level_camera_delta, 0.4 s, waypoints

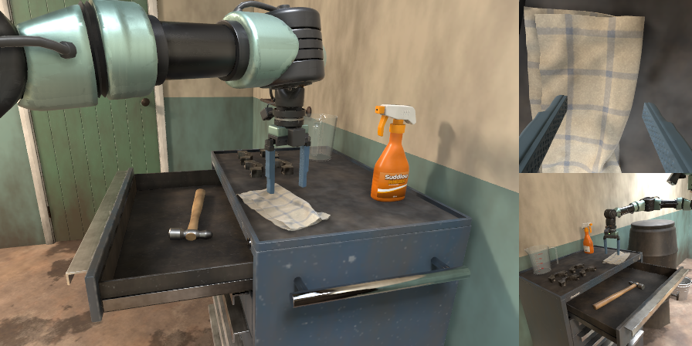R 67 253 713, 2 100 1, 88 -2 48, 76. Camera 405, 0 30 95, 100 -2 0

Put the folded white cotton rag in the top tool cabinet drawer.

R496489504500530500498
